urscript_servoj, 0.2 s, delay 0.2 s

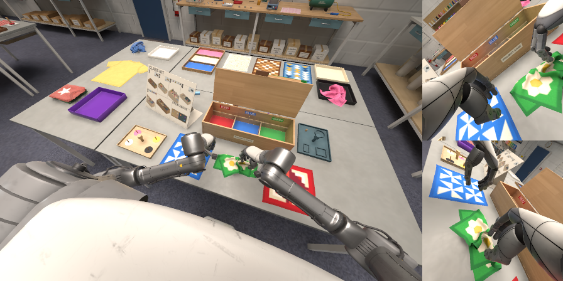R joints 24 33 -59 121 22 -66 27, 484 -34 93, -1 0 -100, 67 75 0, 30, tips 15 27 134, 25 74 135, 7 74 135, -11 75 131. L joints 9 35 -48 129 0 -85 56, 477 167 111, 0 0 -100, -100 5 0, 30, tips 15 -28 134, 25 -74 135, 7 -74 135, -11 -74 131. Torso joints 856. Base. Head 20 54. Camera 122 25 744, 54 20 -82, 34 -94 0
servoj([0.4185, 0.5766, -1.0226, 2.1042, 0.3871, -1.1595, 0.4627]) # right
rq_move(181) # right
set_thumb([0.015, 0.027, 0.134]) # right
set_index([0.025, 0.074, 0.135]) # right
set_middle([0.007, 0.074, 0.135]) # right
set_ring([-0.011, 0.075, 0.131]) # right
servoj([0.1642, 0.6022, -0.8306, 2.2437, -0.0071, -1.4854, 0.9781]) # left
rq_move(181) # left
set_thumb([0.015, -0.028, 0.134]) # left
set_index([0.025, -0.074, 0.135]) # left
set_middle([0.007, -0.074, 0.135]) # left
set_ring([-0.011, -0.074, 0.131]) # left
set_torso([0.856])
set_base([0.000, 0.000, 0.0000])
set_head([0.3507, 0.9507])

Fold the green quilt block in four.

servoj([0.3038, 0.5451, -0.9686, 2.1481, 0.1856, -1.2798, 0.6515]) # right
rq_move(180) # right
set_thumb([0.014, 0.027, 0.134]) # right
servoj([0.1400, 0.5778, -0.8706, 2.2366, -0.0545, -1.4667, 0.9802]) # left
set_thumb([0.015, -0.027, 0.134]) # left
set_middle([0.006, -0.074, 0.135]) # left
set_base([0.000, 0.000, 0.0005])
